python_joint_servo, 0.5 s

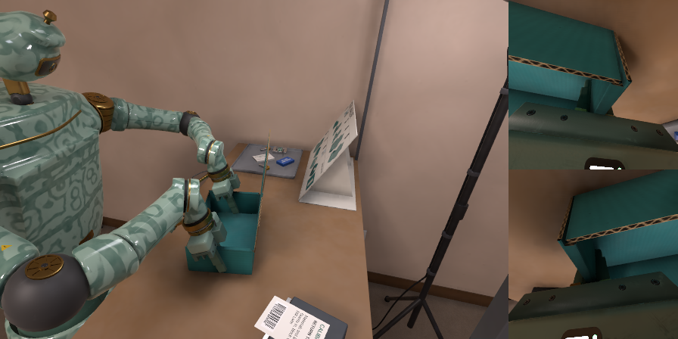R joints 95 22 -93 100 90 -98 109, 559 -57 27, 35 1 -94, -3 100 0, 9. L joints 81 44 -77 111 87 -102 100, 550 188 18, 33 1 -94, -3 100 0, 10. Torso joints 206. Base. Camera 694 -551 565, -10 88 -47, 99 12 0
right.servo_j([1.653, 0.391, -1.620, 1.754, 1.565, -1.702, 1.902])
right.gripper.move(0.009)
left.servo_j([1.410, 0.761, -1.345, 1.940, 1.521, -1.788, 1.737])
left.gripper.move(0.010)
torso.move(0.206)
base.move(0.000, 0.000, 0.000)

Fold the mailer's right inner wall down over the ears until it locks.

right.servo_j([1.607, 0.389, -1.631, 1.730, 1.506, -1.659, 1.879])
right.gripper.move(0.025)
left.servo_j([1.400, 0.762, -1.346, 1.943, 1.494, -1.776, 1.735])
left.gripper.move(0.009)
torso.move(0.205)
